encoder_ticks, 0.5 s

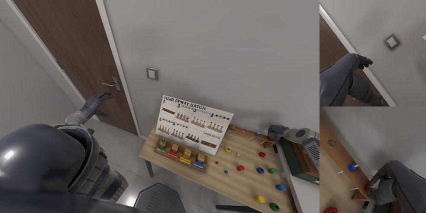R joints 49 69 -88 35 82 -35 -32, 658 -492 104, 5 -25 -97, 98 20 0, 1, tips 15 34 124, 16 56 126, 6 44 71, -10 40 62, -21 39 57. L joints 92 6 -15 114 78 -81 -58, 365 452 293, 71 1 -71, -71 -1 -71, 96, tips 15 12 123, 21 -106 124, 4 -106 125, -13 -107 122, -28 -104 102. Torso joints 731. Base. Camera 106 30 731, 62 26 -74, 39 -92 0
2605,2838,1042,2451,2977,1652,1685,1,15,34,124,16,56,126,6,44,71,-10,40,62,-21,39,57,3090,2117,1879,3347,2930,1123,1389,96,15,12,123,21,-106,124,4,-106,125,-13,-107,122,-28,-104,102,731,0,0,2048

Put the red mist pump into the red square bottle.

2632,2892,1027,2512,2975,1609,1736,0,16,42,122,17,48,123,6,44,66,-10,41,59,-21,40,53,3091,2116,1879,3347,2931,1122,1387,96,15,12,123,21,-106,124,4,-106,125,-13,-107,122,-28,-104,102,732,0,0,2048
